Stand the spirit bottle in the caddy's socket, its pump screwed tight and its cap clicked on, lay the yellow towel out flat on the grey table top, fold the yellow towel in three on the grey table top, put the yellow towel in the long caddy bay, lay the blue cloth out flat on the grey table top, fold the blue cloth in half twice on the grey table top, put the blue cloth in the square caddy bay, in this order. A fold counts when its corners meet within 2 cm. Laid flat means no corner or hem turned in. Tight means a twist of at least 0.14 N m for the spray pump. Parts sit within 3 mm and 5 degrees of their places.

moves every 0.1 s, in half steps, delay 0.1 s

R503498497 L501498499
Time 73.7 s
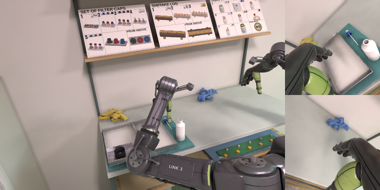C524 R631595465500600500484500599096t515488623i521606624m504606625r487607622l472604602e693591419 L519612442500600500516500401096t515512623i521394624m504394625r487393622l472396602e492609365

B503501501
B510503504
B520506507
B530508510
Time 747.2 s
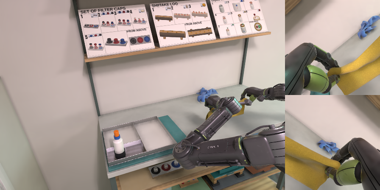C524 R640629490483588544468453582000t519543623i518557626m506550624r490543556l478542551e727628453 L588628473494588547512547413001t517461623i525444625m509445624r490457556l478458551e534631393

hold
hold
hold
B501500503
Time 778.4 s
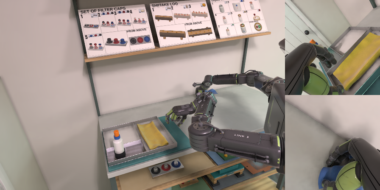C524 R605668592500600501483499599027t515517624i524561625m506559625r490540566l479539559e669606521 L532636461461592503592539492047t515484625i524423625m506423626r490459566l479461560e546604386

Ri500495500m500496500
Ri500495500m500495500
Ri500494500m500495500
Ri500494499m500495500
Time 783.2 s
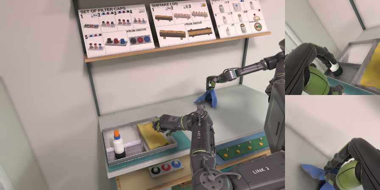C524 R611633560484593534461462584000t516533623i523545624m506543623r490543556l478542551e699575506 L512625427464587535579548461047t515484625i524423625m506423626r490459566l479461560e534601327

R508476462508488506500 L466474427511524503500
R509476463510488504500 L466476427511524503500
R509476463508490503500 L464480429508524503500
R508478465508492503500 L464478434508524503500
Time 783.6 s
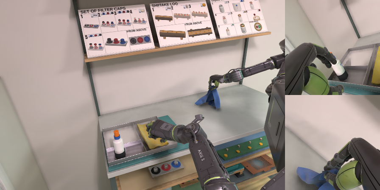C524 R612628552477590538456455578000t516533623i523545624m506543623r490543556l478542551e705571500 L505620412470583547569553451047t515484625i524423625m506423626r490459566l479461560e543599303

R505482468507492504500 L468480441508522503500e541474441
R503486475506492503500 L475482454507516502500
R503490483504494501500 L481484469506510500500
R502496490 L490492484503506500500
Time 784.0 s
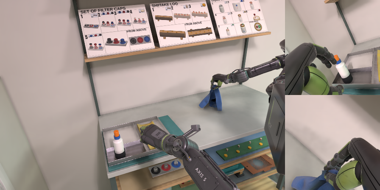C524 R613625546473587541453451573000t516533623i523545624m506543623r490543556l478542551e709570496 L499616401476580555561557445047t515484625i524423625m506423626r490459566l479461560e552594291

hold
R500498500 L499500499
hold
hold
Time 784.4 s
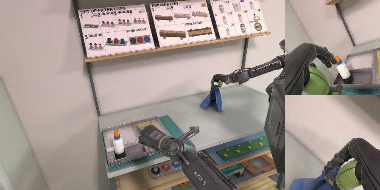C524 R613625546473587542452450572000t516533623i523545624m506543623r490543556l478542551e710570495 L498615400477579556560557444047t515484625i524423625m506423626r490459566l479461560e553593289

R501498499
hold
L501498501
R501500501
hold
L500500500
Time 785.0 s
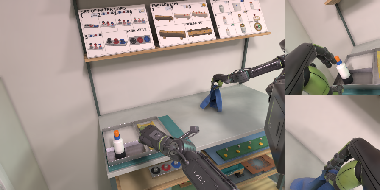C524 R614625546473587542452450572000t516533623i523545624m506543623r490543556l478542551e710570495 L498615400477579556560557444047t515484625i524423625m506423626r490459566l479461560e553593289

hold
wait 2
R499498499
R497498497
R496498499 B500500498
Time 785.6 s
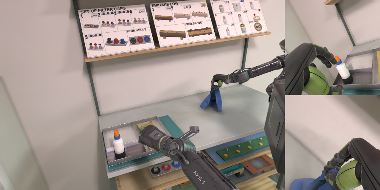C524 R613625546473587542452450572000t516533623i523545624m506543623r490543556l478542551e710570495 L498615401477579556560557444047t515484625i524423625m506423626r490459566l479461560e553593290

R493498498 B499500497
R490498498500498500500 B499500496
R487498498 B499500495
R486498497500496500500 B499501494
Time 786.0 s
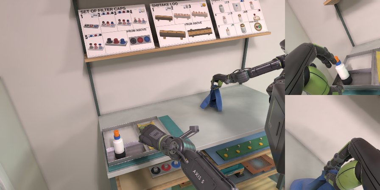C524 R613625546473587542452450572000t516533623i523545624m506543623r490543556l478542551e710570496 L498615402477579557559557443047t515484625i524423625m506423626r490459566l479461560e552593290

R482498498 B498501493
R479496498503496500500 B498500491
R476498495 B498500490
R475500497500496500500 B498501489
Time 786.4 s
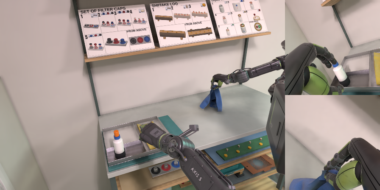C524 R613625546473586542452450572000t516533623i523545624m506543623r490543556l478542551e711572496 L499615405479579557558557442047t515484625i524423625m506423626r490459566l479461560e551593292

R472498497499494501500 B498501489
R469496497500494500500 B498500488
R468498495500494500500 B497500487
R463498497500494500500 B497501485
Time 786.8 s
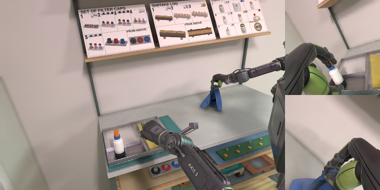C524 R613625546473587542452450572000t516533623i523545624m506543623r490543556l478542551e712574498 L501615409481579558556557440047t515484625i524423625m506423626r490459566l479461560e548593294

R463498497500494500500 B497501484
R460498494500494500500 B497501484
R458498494501494501500 B497501483
R456498495501492501500 B496501482
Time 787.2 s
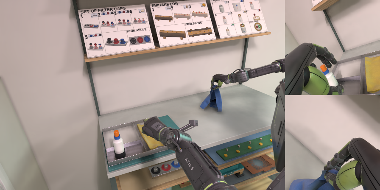C524 R613625546473587541452450572000t516533623i523545624m506543623r490543556l478542551e713579499 L503615415484579559553557437047t515484625i524423625m506423626r490459566l479461560e545593298

R453496495500492500500 B496501481
R453496495500492500500 B496501481
R451498495500492500500 B496501480
R449498494500492500500 B496501479
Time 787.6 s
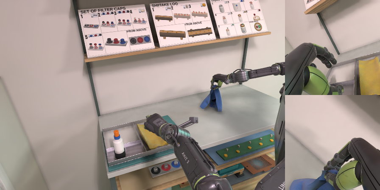C524 R613625546473587542452450572000t516533623i523545624m506543623r490543556l478542551e714585501 L506615422487579559549557434047t515484625i524423625m506423626r490459566l479461560e541593302

R448498492501492501500 B496501479
R446496493501492501500 B496501478
R444496493500490500500 B495501477
R444496493500490500500 B495502477
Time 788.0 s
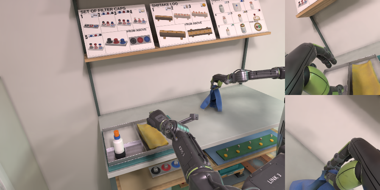C524 R613625546473587542452450572000t516533623i523545624m506543623r490543556l478542551e715594501 L510615430491579560545557431047t515484625i524423625m506423626r490459566l479461560e538593308

R445498492501490501500 B495502477
R442498492501490501500 B496501476
R441498493500490500500 B495501476
R439498495500490500500 B495501476
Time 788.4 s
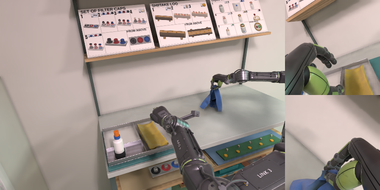C524 R613625546472587542452450572000t516533623i523545624m506543623r490543556l478542551e715602500 L515615438495579561540557428047t515484625i524423625m506423626r490459566l479461560e534593314

R441496493501490501500 B495501475
R439496492501490501500 B495501475
R439498492500490500500 B495502475
R438498490500490500500 B495502475
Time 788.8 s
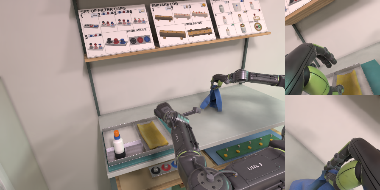C524 R613625546472587541452450572000t516533623i523545624m506543623r490543556l478542551e714609498 L520615446500579561534557426047t515484625i524423625m506423626r490459566l479461560e530593321

R436496492500490500500 B495501474
R438496493501490501500 B495501475
R441498493501490501500 B495501475
R439498492500490500500 B495502475
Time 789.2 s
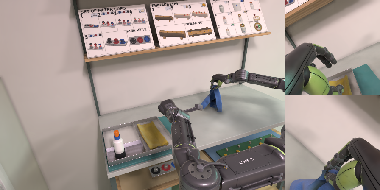C524 R613625546472587542452450572000t516533623i523545624m506543623r490543556l478542551e712613495 L527615454504579561529557423047t515484625i524423625m506423626r490459566l479461560e527593329

R439496492501490499500 B495502475
R439498492501490501500 B495501475
R439496492501490501500 B495501476
R444498493500490500500e452500511 B495501476
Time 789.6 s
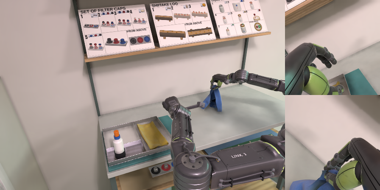C524 R612625546472587542452450572000t516533623i523545624m506543623r490543556l478542551e710616492 L534615461509579560523557421047t515484625i524423625m506423626r490459566l479461560e525593336

R444498493500490500500 B496501476
R444496493501490501500 B496501476
R444498493501490501500 B495502477
R446498493500492500500 B495502478
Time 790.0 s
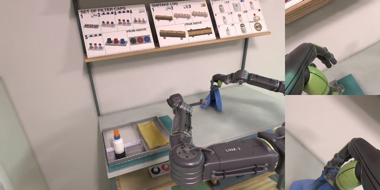C524 R612625546472587542452450572000t516533623i523545624m506543623r490543556l478542551e709617488 L541616467513579559517557420047t515484625i524423625m506423626r490459566l479461560e523593343

R448496492500492500500 B496501478
R449496494501492501500 B496501479
R452498496501492501500 B496501479
R452498494500492500500 B496501480
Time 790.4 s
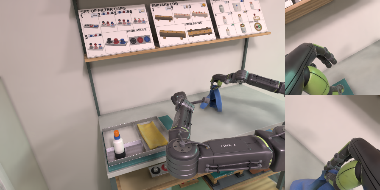C524 R612625546472587542452450572000t516533623i523545624m506543623r490543556l478542551e707617484 L547615472517579558512557419047t515484625i524423625m506423626r490459566l479461560e521593350

R453498492500492500500 B496501481
R458498494500492500500e466492505 B496501482
R459496495500492500500 B496501482
R460496497501494501500 B497501483
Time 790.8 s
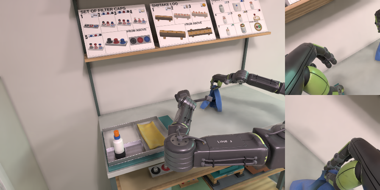C524 R612625546473587542452450572000t516533623i523545624m506543623r490543556l478542551e706617480 L554615476521579557507557418047t515484625i524423625m506423626r490459566l479461560e521593356

R462498495501494501500 B497501484
R465498495500494500500 B497501485
R468498495500494500500 B497501486
R469496494500494500500 B497500487
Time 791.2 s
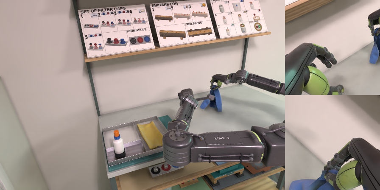C524 R612625546473587542452450572000t516533623i523545624m506543623r490543556l478542551e705616477 L559616480523579556503557418047t515484625i524423625m506423626r490459566l479461560e520593361

R473498495500496500500 B498500487
R476498495501496501500 B498501488
R479498498501496501500 B498501490
R477496497500496500500 B498500491
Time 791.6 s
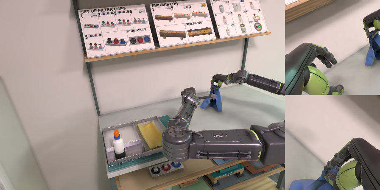C524 R613625546473587542452450572000t516533623i523545624m506543623r490543556l478542551e704615474 L563615482525579555500557418047t515484625i524423625m506423626r490459566l479461560e520593365

R482496495500496500500 B498500492
R486498497 B498500493
R490498498500498500500 B499501494
R492496497 B499501495
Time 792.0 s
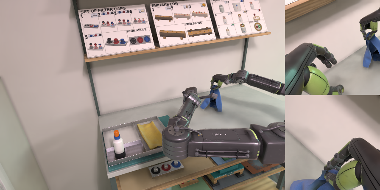C524 R613625546473587542452450572000t516533623i523545624m506543623r490543556l478542551e703615472 L566615483527579555498557418047t515484625i524423625m506423626r490459566l479461560e520593368

R492498497500498500500 B499500496
hold
R501498499 B500500499
hold
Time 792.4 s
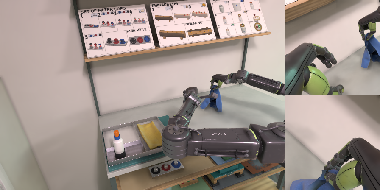C524 R613625545473587542452450572000t516533623i523545624m506543623r490543556l478542551e703614471 L567615484527579555498557418047t515484625i524423625m506423626r490459566l479461560e520593369

hold
hold
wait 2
R504486496
R506474492501500501500
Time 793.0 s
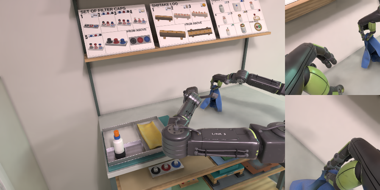C524 R612625546473587542452450572000t516533623i523545624m506543623r490543556l478542551e703614471 L567615484527579554497557418047t515484625i524423625m506423626r490459566l479461560e520593369

R507460487503498503500
R507454485503498503500
R507444482504498504500
R507442479506498503500
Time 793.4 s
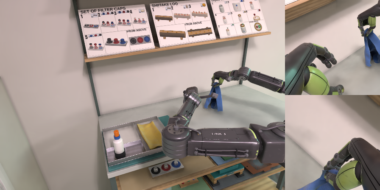C524 R613618544471586543452448571000t516533623i523545624m506543623r490543556l478542551e704612472 L567615484527579554497557418047t515484625i524423625m506423626r490459566l479461560e520593369

R509440478
R509438478503500503500
R507440479504498504500
R507442479504498504500e508476503
